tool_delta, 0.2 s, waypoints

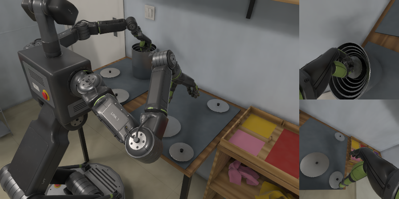R 138 542 767, 0 100 0, 86 0 51, 96, tips 15 -12 123, 21 106 124, 4 106 125, -13 107 122, -28 104 102. L -20 640 1412, -11 99 6, -90 -7 -43, 4, tips 16 -37 124, 25 -56 126, 6 -56 123, -10 -43 56, -22 -42 51. Base. Camera 1611, 1 59 81, 100 -2 0

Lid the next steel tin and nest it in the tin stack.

R500500500500500500500 L502498522500500500496t502480492i496514495m500507496r500500500l501501500 B500500500
